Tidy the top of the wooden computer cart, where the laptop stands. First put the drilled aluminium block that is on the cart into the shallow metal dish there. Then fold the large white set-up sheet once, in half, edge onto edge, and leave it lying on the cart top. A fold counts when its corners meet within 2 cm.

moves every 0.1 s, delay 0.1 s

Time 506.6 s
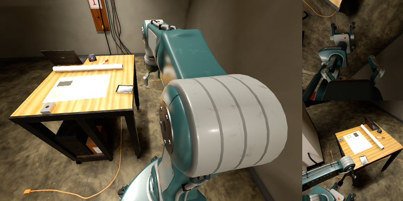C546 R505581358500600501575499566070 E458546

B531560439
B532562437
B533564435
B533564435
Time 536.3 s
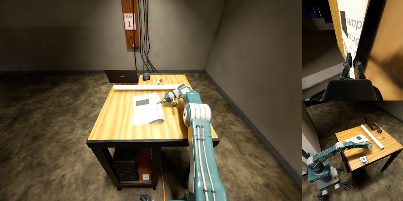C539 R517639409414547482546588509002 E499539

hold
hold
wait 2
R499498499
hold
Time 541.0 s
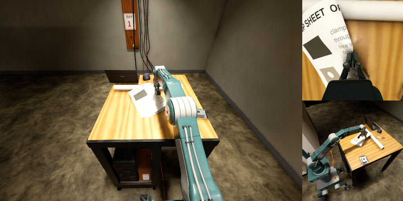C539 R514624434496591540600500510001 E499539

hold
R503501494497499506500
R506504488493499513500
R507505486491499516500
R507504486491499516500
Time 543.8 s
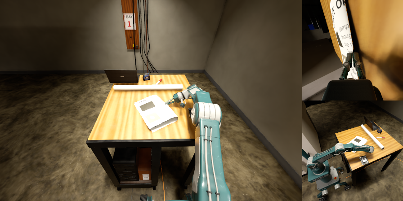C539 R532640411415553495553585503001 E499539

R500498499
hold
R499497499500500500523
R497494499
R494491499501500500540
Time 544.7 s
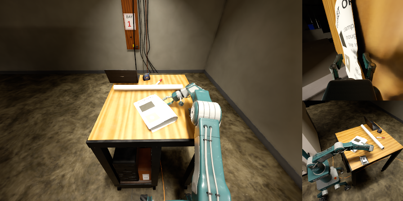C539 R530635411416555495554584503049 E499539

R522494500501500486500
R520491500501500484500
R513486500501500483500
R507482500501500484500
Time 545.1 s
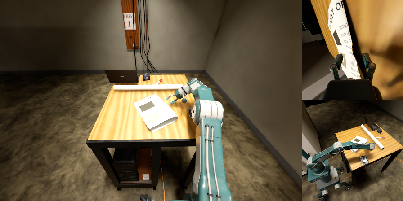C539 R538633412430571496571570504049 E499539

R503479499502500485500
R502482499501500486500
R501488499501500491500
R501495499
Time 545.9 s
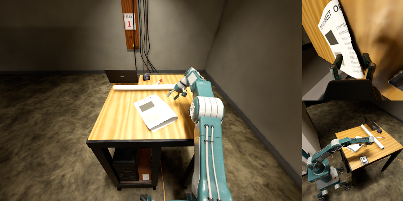C539 R540625411450586496586550507049 E499539

R496494477504488486500
R497495477505488485478
R497495477505488486500
R497494477504488486489
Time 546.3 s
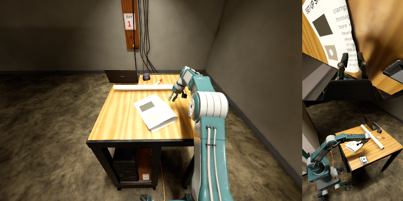C539 R538624400472596495592528528018 E499539

R498494478504489486500
R498494478504489485486
R498495478504488485500
R499497477504489486500
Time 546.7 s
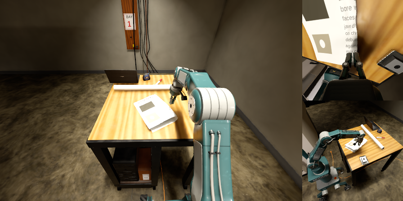C539 R537622391494600498589506545000 E499539

R501504477503493491500
R502512478501497496500
R503518482500499499500
R504519487
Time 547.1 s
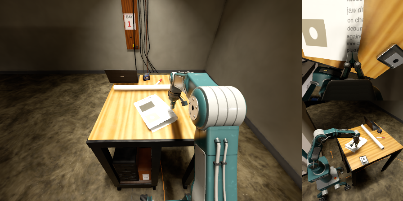C539 R538628383500600500587500549000 E499539

R504519493
R504517498
R505514500
R506512501
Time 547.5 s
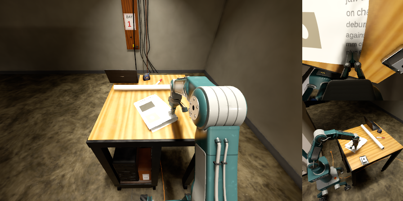C539 R539636382500600500587500549000 E499539

R506510501
R506509501
R505505500
hold
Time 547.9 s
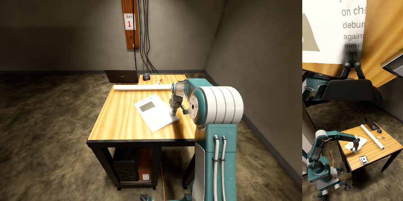C539 R541639383500600500587500549000 E499539

hold
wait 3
R501504500
R501508500
R501510499
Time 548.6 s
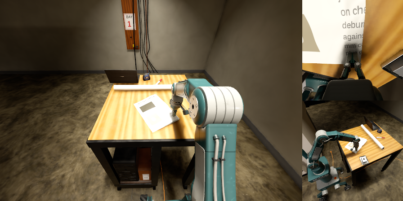C539 R541641383500600500587500549000 E499539

R501508499
R501505500
R501500500
R501490499
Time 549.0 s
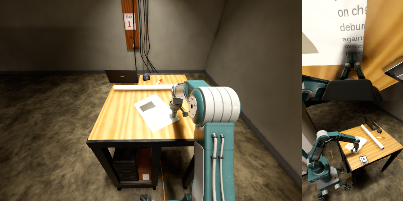C539 R541643384500600500587500549000 E499539

R500477501
R495469510502500501500
R488470520505500503500
R481480532508500504500
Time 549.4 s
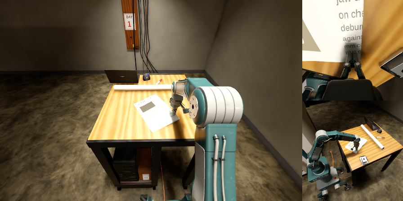C539 R540634386499600502587500549000 E499539

R477490542509500505500
R474495547510500506500
R474495546511500507500
R473495546512500507500
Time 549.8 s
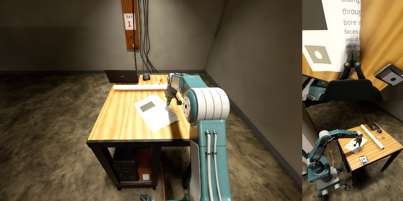C539 R528630407490598517587500549000 E499539

R474496546511500506500
R475497545511500506500
R477500542511500506500
R483511529508500504500
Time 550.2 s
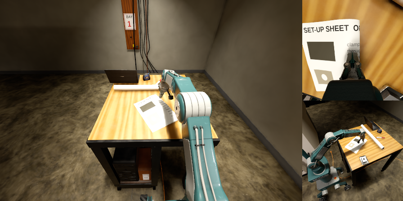C539 R519629424483594530587500549000 E499539

R491522515504500503500
R497525506
R501522502
R501518499501501500500
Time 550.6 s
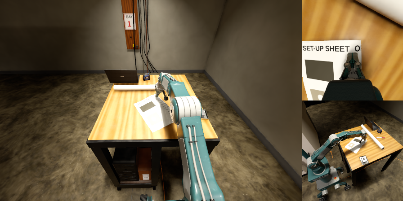C539 R515639431480592535587501549000 E499539

R501514498
R501508498
hold
hold
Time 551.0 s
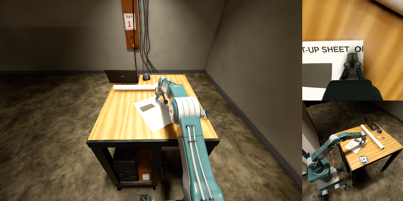C539 R515643431480591536587500549000 E499539

hold
R501491499500499500510
R502479499500499500512
R506466498500500500500
R511461494500500500518
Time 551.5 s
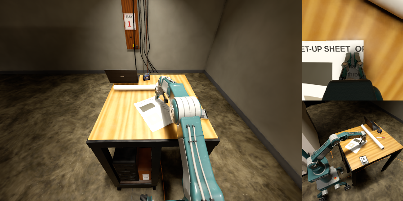C539 R515637431480591535587500550012 E499539

R521461489500500500500
R530462484500500500529
R534465482
R535465482500500500526
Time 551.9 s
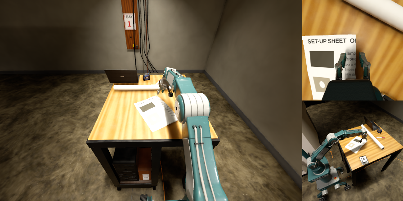C539 R525622426480591536587500549043 E499539

R533468483
R529471484499500500516
R523477488
R517483491500500500500
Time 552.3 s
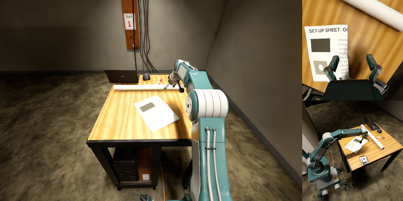C539 R538609419480591535587500549070 E499539

R508491495
R503496498
hold
hold
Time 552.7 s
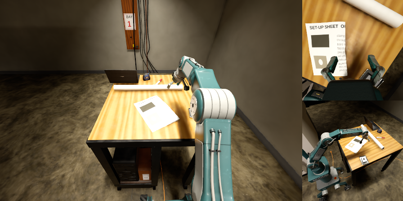C539 R541606417480591535587500549070 E499539

hold
hold
hold
hold
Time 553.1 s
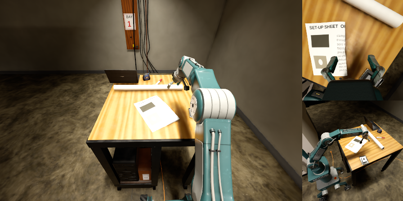C539 R541606417480591535587500549070 E499539

hold
hold
hold
hold
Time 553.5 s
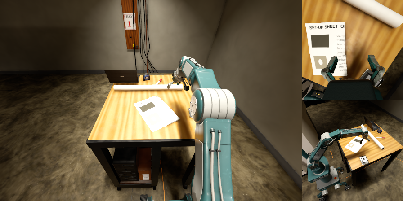C539 R541606417480591535587500549070 E499539

done
